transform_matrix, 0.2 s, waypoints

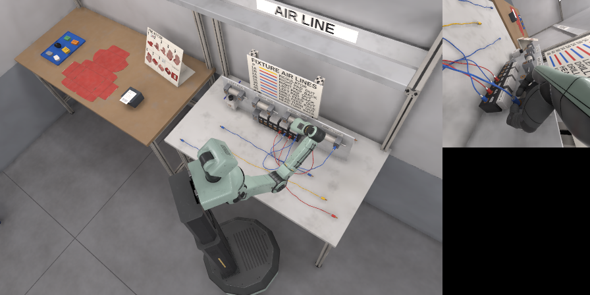R 602 339 189, 33 32 -88, -53 84 11, 12, tips 23 33 129, 24 76 131, 8 52 79, -13 51 71. Base. Camera 40 -617 1925, 4 51 -86, 93 -33 -15
matrix: -0.781 -0.528 0.334 0.602 -0.431 0.842 0.325 0.339 -0.453 0.109 -0.885 0.189; gripper: 0.012; thumb: 0.023 0.033 0.129; index: 0.024 0.076 0.131; middle: 0.008 0.052 0.079; ring: -0.013 0.051 0.071
base: 0.000 0.000 0.000

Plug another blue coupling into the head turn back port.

matrix: -0.782 -0.527 0.333 0.603 -0.431 0.843 0.323 0.340 -0.451 0.109 -0.886 0.188; thumb: 0.023 0.034 0.129; index: 0.023 0.078 0.130; middle: 0.007 0.052 0.090; ring: -0.013 0.050 0.078
